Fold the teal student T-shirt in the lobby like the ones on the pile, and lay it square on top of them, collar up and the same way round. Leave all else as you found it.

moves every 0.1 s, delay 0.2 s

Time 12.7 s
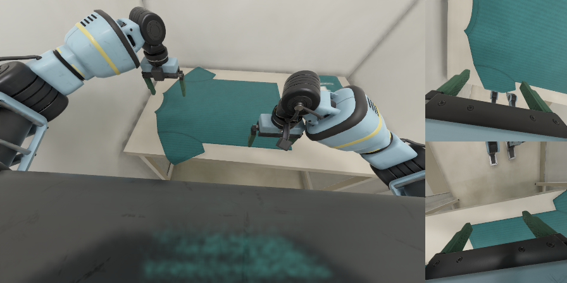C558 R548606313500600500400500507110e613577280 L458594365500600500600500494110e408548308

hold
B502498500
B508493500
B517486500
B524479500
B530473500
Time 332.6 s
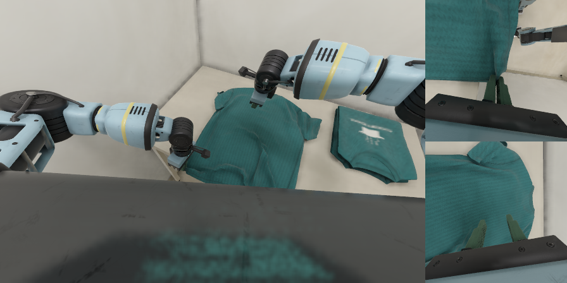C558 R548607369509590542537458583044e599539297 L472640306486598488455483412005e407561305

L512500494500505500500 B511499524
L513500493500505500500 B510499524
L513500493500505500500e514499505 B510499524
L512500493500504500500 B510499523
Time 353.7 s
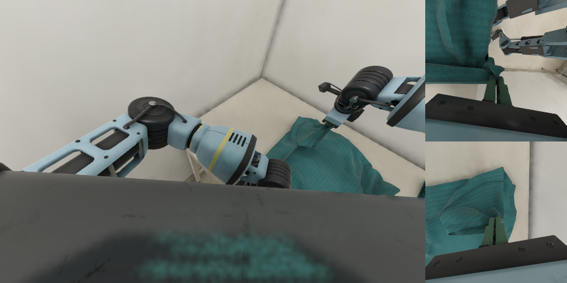C558 R616609337535592520566461565002e636538263 L518631268466593488431466436005e467566304

R517520481494502498500 L507505493
R516520482495502499500 L507506493
R515520484495502499500 L506506493
R515520485495502499500 L506506493
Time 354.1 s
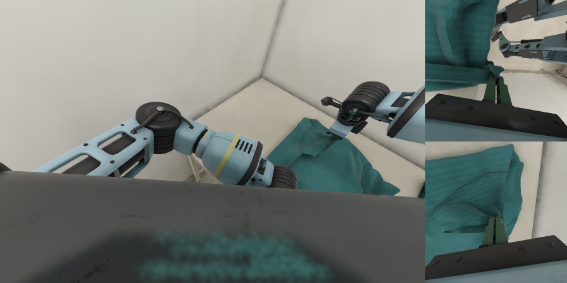C558 R624618328538592510567466565002e638541260 L521634265466593488431466436005e471568302

R514519486495501499500 L505506495
R512519487495501499500e501503498 L505506495
R511517489496501499500e500502500 L505506495e507501497
R510516490497501499500 L504505496
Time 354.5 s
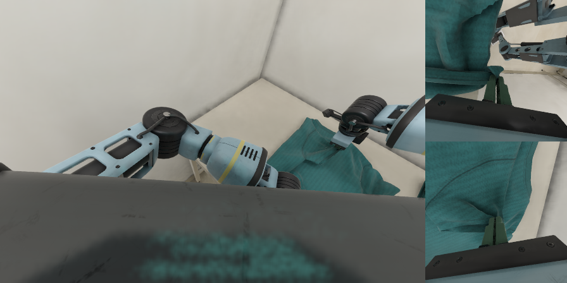C558 R630627322539592502568470567002e639543258 L524636262466593488431466436005e473570300

R508514491497501499500 L503504497
R507512493497501500500 L503504497e501509495
R504507496
L500501499
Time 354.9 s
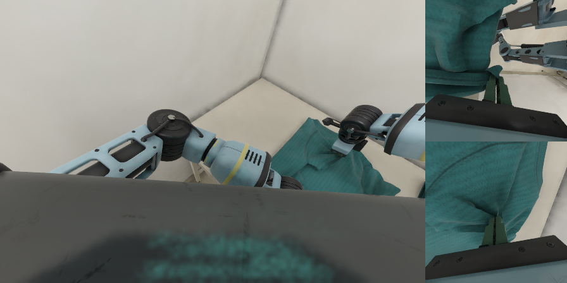C558 R634633318540592497569472567002e639545258 L525638261466593488431466436005e475571298

hold
hold
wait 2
R497494503501500500500 L499497501
R494488506502499500500 L497495503
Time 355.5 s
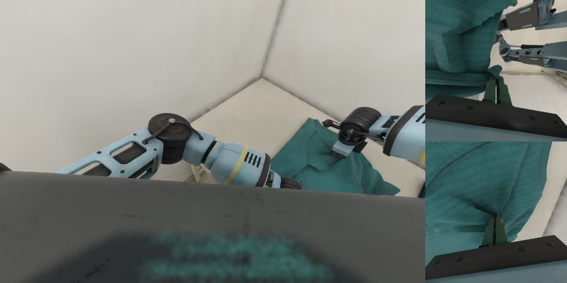C558 R634633318540592496569473567002e639545258 L525639260466593488431466436005e475572298

R493485509503499500500 L496493504
R492484510504499501500 L496492504
R490483511504499501500 L495492505
R489482511504499501500 L494492506
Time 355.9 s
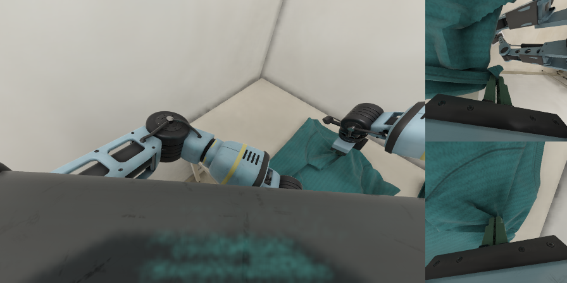C558 R631628321540592500568470567002e639543258 L524636262466593488430466437005e473571300

R488480513504499501500 L494492506
R487480514505498501500 L493492507
R486480515505498501500 L492493508
R485480517505499501500 L492493509499500501500
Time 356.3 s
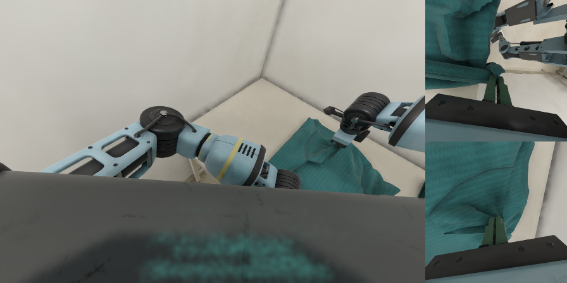C558 R626620326538592507568467566002e639541258 L522633264466593488430466437005e470569302

R484481518506498501500 L491494510
R483481519507497502500 L491495510
R481480521507496504500e496491507 L490495510
R480480523508495505500 L489495511
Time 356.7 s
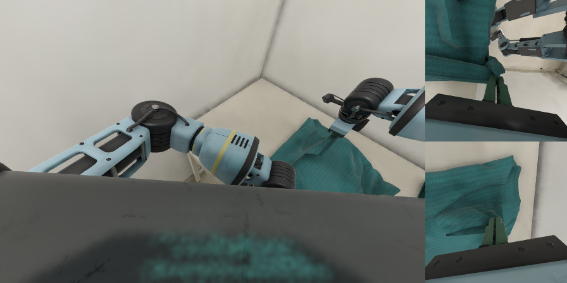C558 R620611333536592516566462565002e637539261 L518630268465593487431465437005e466567304

R480481524508495505500 L489496512
R479482524508495504500 L489496511
R479485524509495504500 L489497511
R479489524508495505500 L490499511
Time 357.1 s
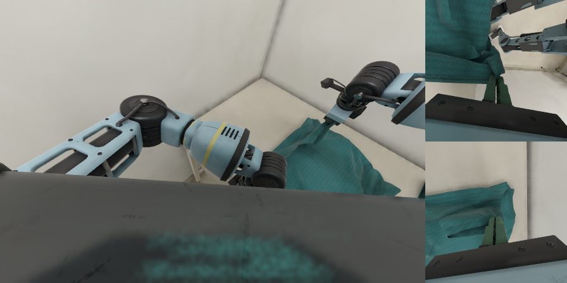C558 R611602343528591529564460565002e635536264 L513628273465593487431465437005e460565307

R479495523507495505500 L490501510500500499500
R480499521507495505500 L491502509
R481503520506495506500 L492504509500500499500
R483508519505495506500 L492505508500499498500
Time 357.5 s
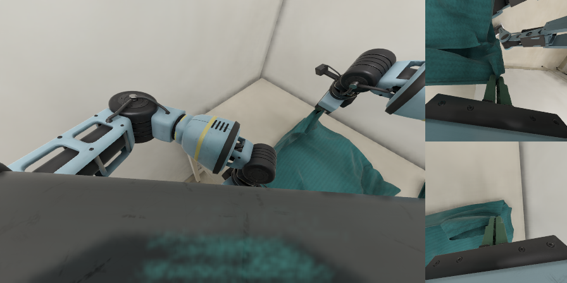C558 R601599354519589541563457565002e633536268 L509627278466593487430466437005e454564309

R484511518505496506500 L492506507
R485513516505497505500e494505508 L493506507500500499500
R486513515504497505500 L494507506
R487514513504497504500 L495507506500500499500
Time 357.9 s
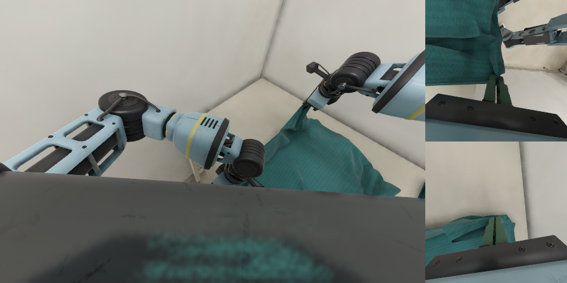C558 R594602362508587549562457566002e630539272 L505630281468594487430467436005e449564309

R489514511503497504500 L495507505
R491512510503497503500 L496505504500500499500
R495507507502498502500 L498503502
L499501501
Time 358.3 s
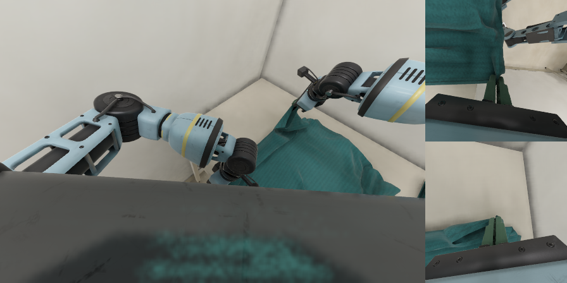C558 R588608368500585553562458566002e627543275 L503633284470594487430468436005e446566309

hold
hold
hold
hold
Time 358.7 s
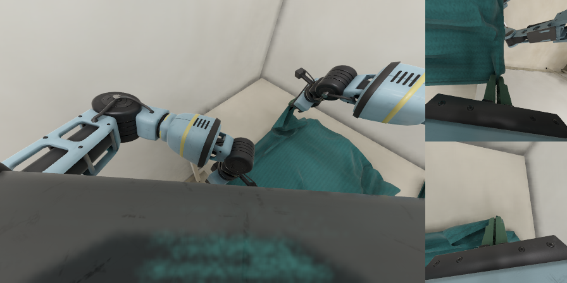C558 R587610369499584554562458567002e627543276 L502633284470594487430469436005e445566309

hold
hold
hold
hold
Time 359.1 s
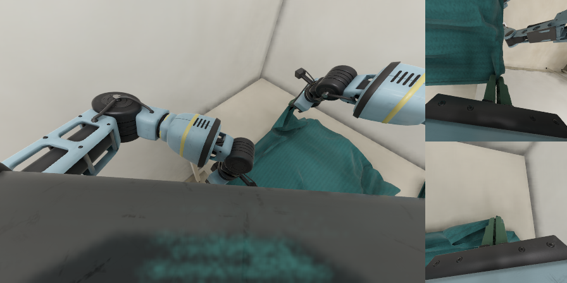C558 R587610369499584554562458567002e627543276 L502633284470594487430469436005e445566309

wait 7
R496502504501500501500
R493503508501500503500 L499501501501499499500
R490505511501499505500 L498502502501499498500
R489506513502498505500 L497503503
R488508514502498505500 L498503503500500498500
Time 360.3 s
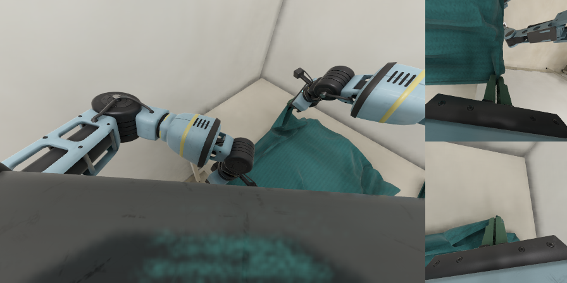C558 R585611371496583555563459566002e625545278 L502633285471595488430470435005e444566310

R487508515502498506500 L498502503501500498500
R486509516502498507500 L497502503501500498500
R486510516502498507500 L497503503501500498500
R486512516502498507500 L497503503501500498500
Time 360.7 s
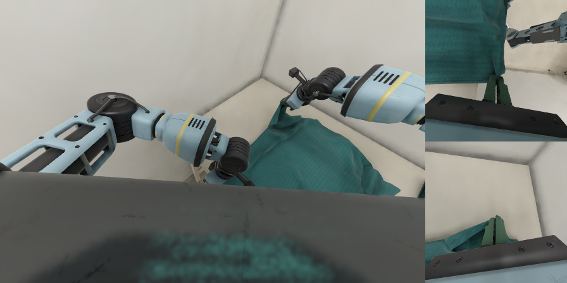C558 R580614378487581557564463567002e621548282 L501634286474596488429473435005e442566310

R487512516502499507500 L497503503501500498500
R488512514502499506500 L497503503501500498500
R488512513501498506500 L498503502
R489512512501498506500 L498502502501500499500e496497501
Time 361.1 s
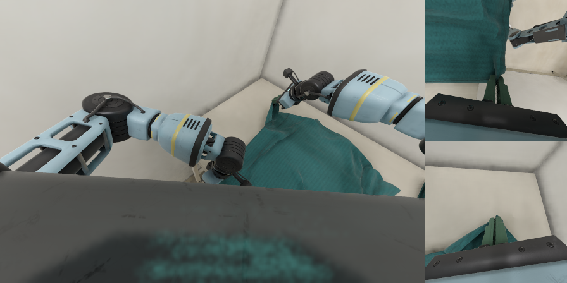C558 R574619385477578558566468568002e615554286 L500636287477597490428476435005e439566310

R491511511501499505500 L498502503501499498500e495497501
R493510510501499504500 L498502503
R494508508501499503500 L498502502500500499500
R497505504501500502500
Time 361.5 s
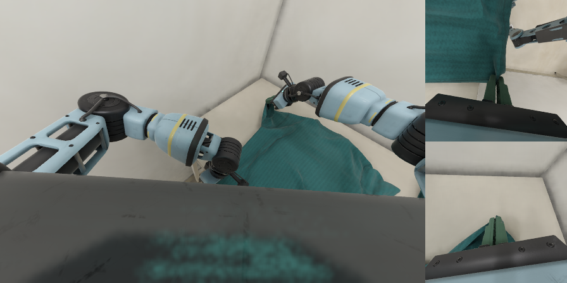C558 R569624390470575559567473569002e610560289 L499637288479597491428478434005e437566310

hold
R500500500
hold
hold
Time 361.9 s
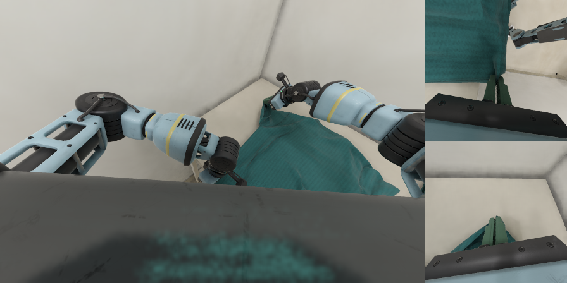C558 R568626391468574559567474569002e608562289 L499637289480598491428479434005e436566310

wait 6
R502496498500500499500 L500498499500500501500
R505493495499500497500 L501496498
R506491493499501496500 L502495497500500502500
R506492493499501496500 L502496497499500502500
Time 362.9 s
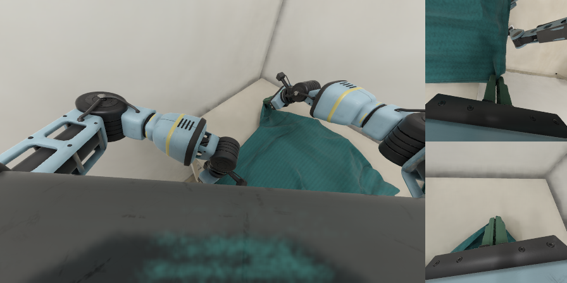C558 R569625391469574559567473569002e610560288 L499637288479597491428478434005e437565310

R506491492499501495500e507485498 L503495498499501502500
R507490491499501494500 L503495497499501503500
R508488491499501495500 L503496496499500503500
R508490490498500495500 L503497495499500503500
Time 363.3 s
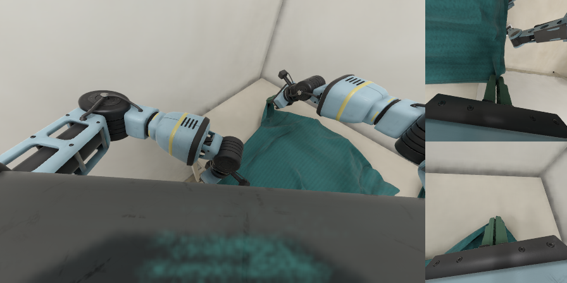C558 R571621387475577559566469569002e614554287 L500635287476597490428476435005e440564310

R509488490498500494500 L504496496
R509488488498501493500 L505495496500500502500
R510488487499502493500 L505495495
R511488487498502494500 L505495495499500501500
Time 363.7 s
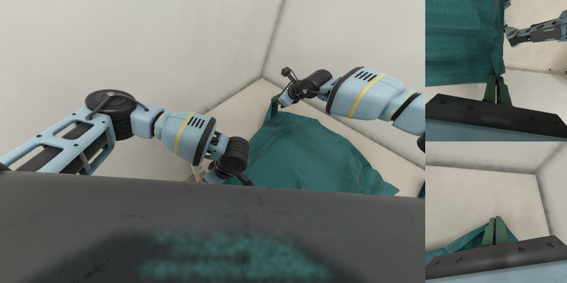C558 R575616383482580557563465569002e618549285 L501633286473596489429472435005e444564310

R512487487498503494500 L505496494499501502500
R512485486498503494500 L505496494
R513485485497503494500 L506496493500500501500
R512484484497504494500 L507495493499500502500
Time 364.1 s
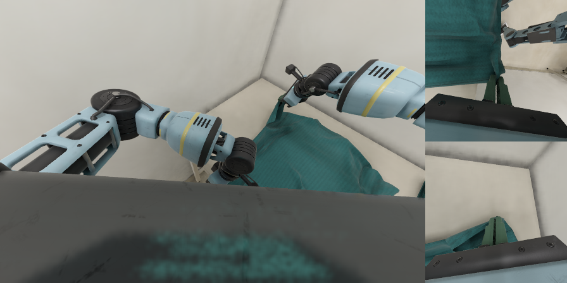C558 R580611377492583555562460567002e622544281 L504631283470595489429470436005e448564310

R513485483497504493500 L507496493
R514487483497504493500 L507496493499500501500
R515490484497504494500 L506497492500500502500
R515493484497504494500e506490493 L506498492500500502500
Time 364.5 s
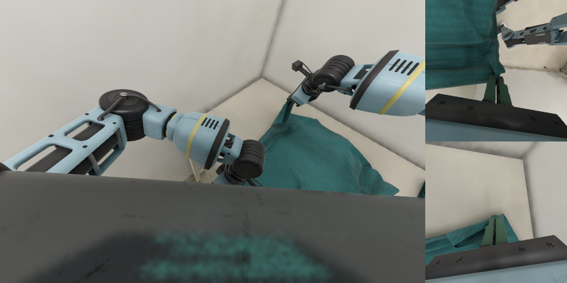C558 R586604370504585552562457566002e625539278 L507629280468594488430468436005e452564309

R516498483496504494500 L507500492
R516502483495504495500 L507500493
R517505483494504496500 L507501493
R517508482494504496500 L507502492
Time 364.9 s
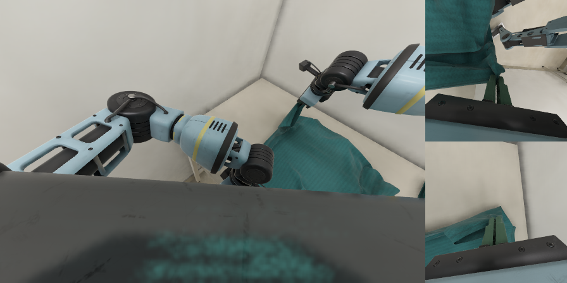C558 R593601362514587547562455564002e628536274 L510628276466593488431466436005e457564308

R516512482494504496500 L507503492
R517514482494504496500 L508503493
R516515482493504496500 L507504493
R515515483494504496500 L507504493
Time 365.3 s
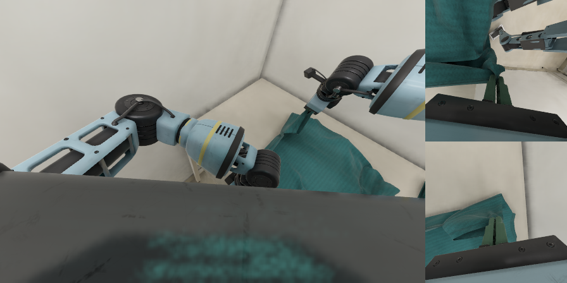C558 R600605354522590538564457564002e630537271 L513629273466593488431466436005e461566306

R515515483494504496500 L507504493
R515515484494504497500 L507504493
R515515485494504497500 L506504493
R513514486495503497500e501501498 L506504494
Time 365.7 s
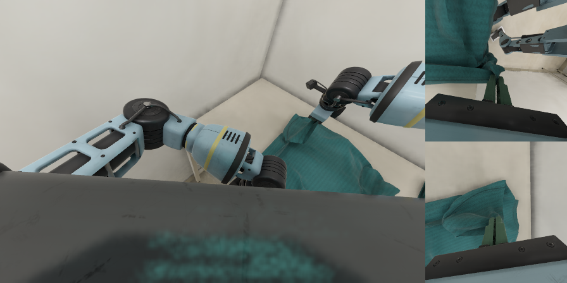C558 R607612346529591528565460564002e632539270 L516631270466593488431466436005e464568305

R512513487495502497500 L506504495
R511512488495502498500 L505504495
R510514488495502499500 L505505495
R510513489496502499500 L505504495
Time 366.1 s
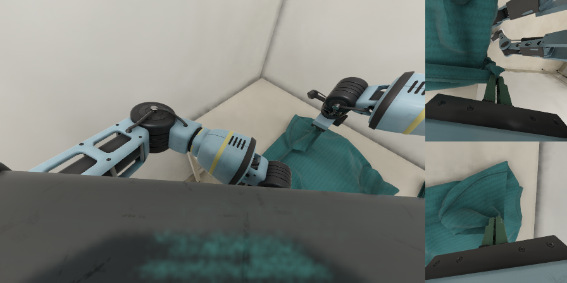C558 R613619341534592519566462565002e632540269 L519633268466593488431466436005e467569303

R509513490496501499500 L505504495
R508512491496501499500 L504504496
R508512491497501499500 L503504496
R508512492497501499500 L503505496
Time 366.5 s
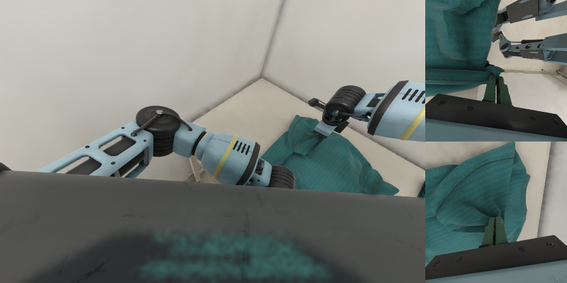C558 R617624336536593512567465566002e633542269 L521635266466593488431466436005e469570302

R508511493497501499500 L503505496
R506511493497501499500 L503504497
R505510493497501499500 L503503497
R505508495497501499500 L503503497
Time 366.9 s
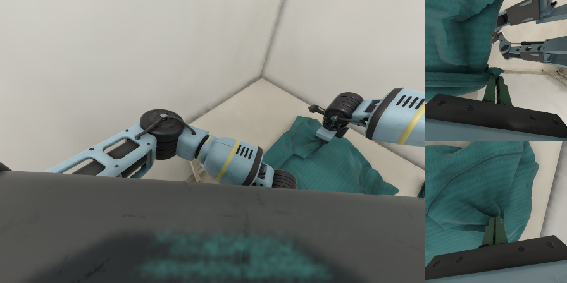C558 R620629332538592507568467566002e633544268 L522637264466593488431466436005e471572300

R503505497
R501502499
hold
hold
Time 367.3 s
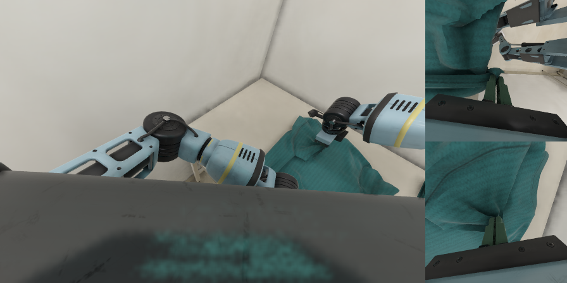C558 R622633330539592504568469566002e633545269 L523638263466593488431466436005e472572300

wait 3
Le499506498
Le497514496
L499500500499501501500e496517494
R500501499 L500501499e498512495
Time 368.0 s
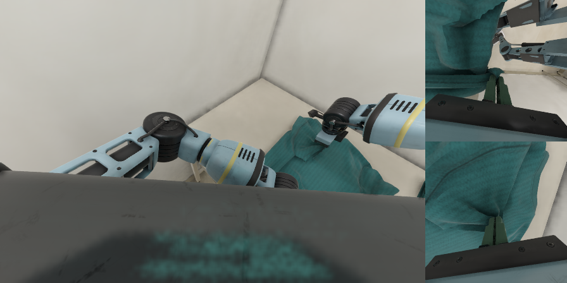C558 R622633330539592504568469566002e633545268 L523638263466593488431466436005e471575299

R501503499499500501500 L502502498500500500500e501505496
R502507497497501501500 L504503496
R503507497497501501500 L505503496
R503508497497500501500 L505504495
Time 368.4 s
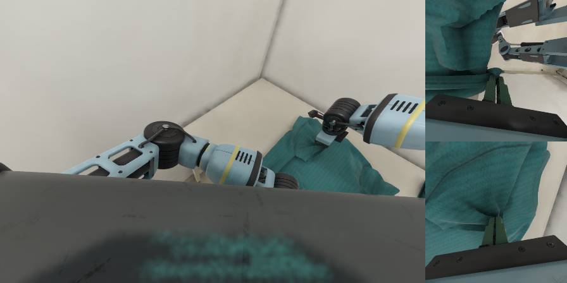C558 R622633330538593503568470567002e632546269 L524638263466593487430466437005e471578297

R503507497498500501500 L504504495
R503506497498500501500 L504503495
R503505497498500501500 L504503496
R501504498
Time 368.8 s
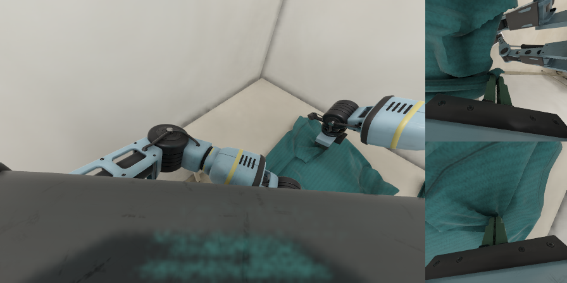C558 R624637329537593499569474567002e632547269 L526640260466593487430466437005e473579295

R500502499499501500500
R500500500 L500500500
R500499500500500500500
hold
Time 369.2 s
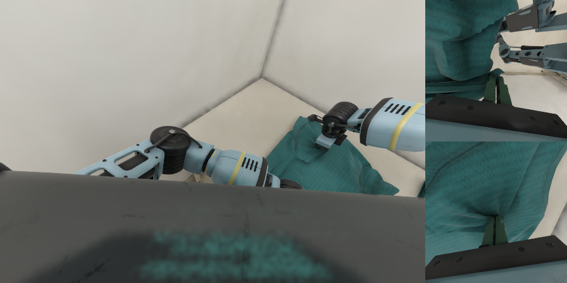C558 R624638328536593496570476567002e632548269 L526641260466593487430466437005e474580295

R501500500
R500500501500500500531 L500500500500500500528
R500500500
R500500500
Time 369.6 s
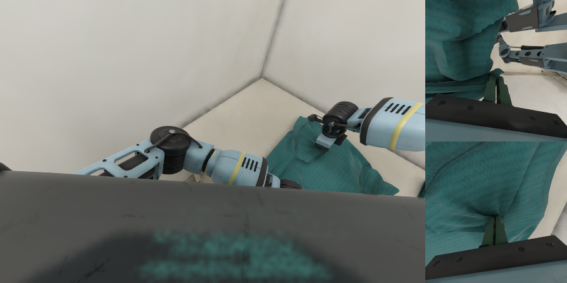C558 R624638328536593497570475567003e632548269 L527641260466593487430466437005e474580295

hold
hold
hold
L503501503501500499504
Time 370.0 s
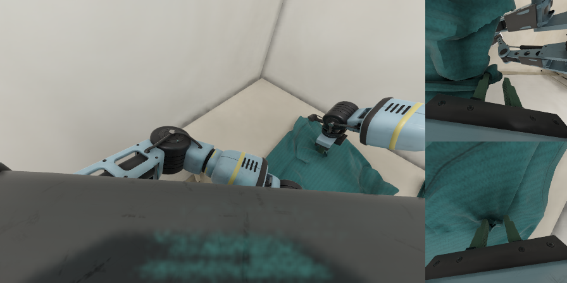C558 R625638328536593497570475567033e632548270 L526640259465593487431465437031e474580295

R500497500 L503498503
R500492501499500501504 L504495503502500498506
R500488501e501491500 L505491503503500497500
R499486500499500501506 L504488502503500497507
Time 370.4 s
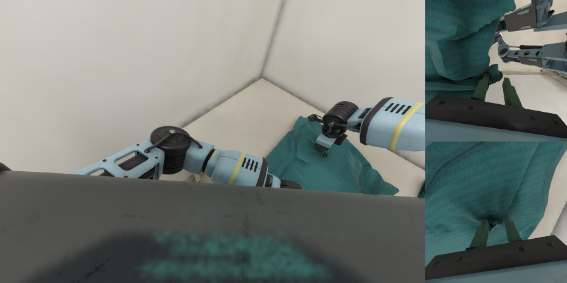C558 R624637328536593497570476568033e632547269 L526639259465593487431465437032e474579295

R498482500499500502500 L503486502503500497500
R499480501498500502505 L503485503503500496505
R500481501498500502500 L503484504503500496500
R500480502498500503504 L503484506504500496504
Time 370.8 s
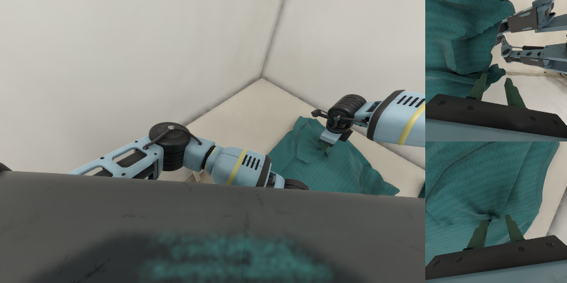C558 R624630328534594495570479568045e633543268 L528634260470595492429472436044e474576297

R500480502498500504500 L503484507504500495500
R501480502498500504504 L503484507504500495504
R502482502498500503500 L502486507504500496500
R503483503498500503500 L502488508504500497500
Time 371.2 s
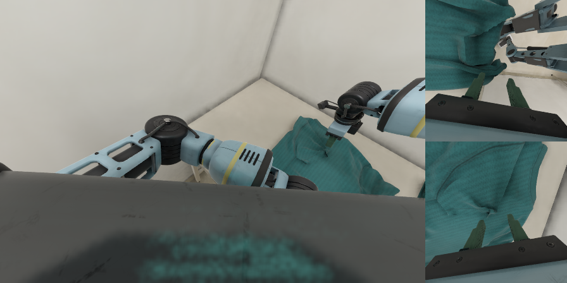C558 R624621329529595492571484569053e634540266 L529626263477597497427481434052e473572299

R502486503499500503500 L502489508503500497500e498488506
R502488502499500502500 L501491507502500497500e498485506
R501492501 L500495504501500498500e498490504
R500497501500500500505 L500498502501500499505
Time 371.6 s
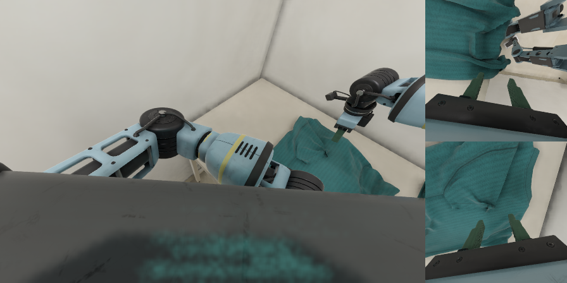C558 R625614330525596490572489569053e635538265 L530621266482598502427488433052e472567302

L500500500500500500500
R500500500500500500497
hold
hold
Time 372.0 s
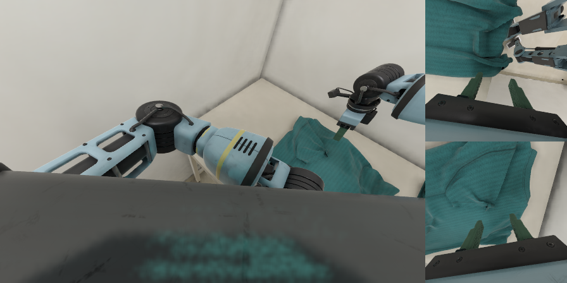C558 R625613330524596490572489569056e635538266 L530620267483599503426490433057e472566302

hold
L500500500500500500503 B498498500
B494494500
L501500499500500500494 B489488500
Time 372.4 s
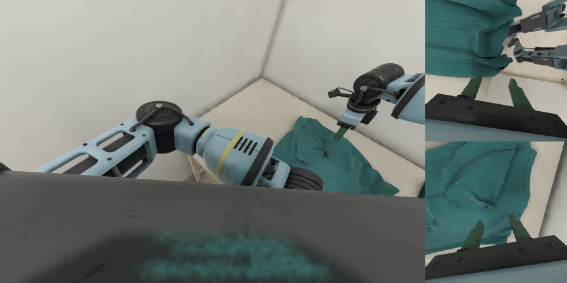C558 R625612330524596490572489569055e635538265 L530620267483599503426489433061e472566302

B484482500
B479477500
B475473500
B472470500
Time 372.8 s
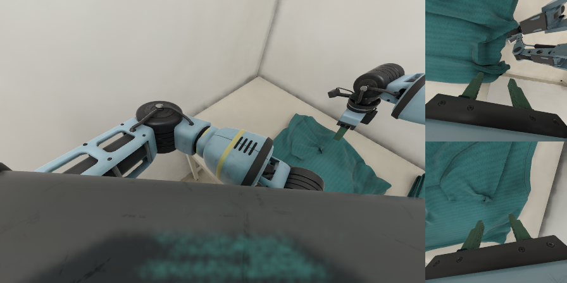C558 R625612330524596490572489569055e635538265 L530620267483599503426489433055e472566302

B469468500
B468466499
B467465499
B467465500
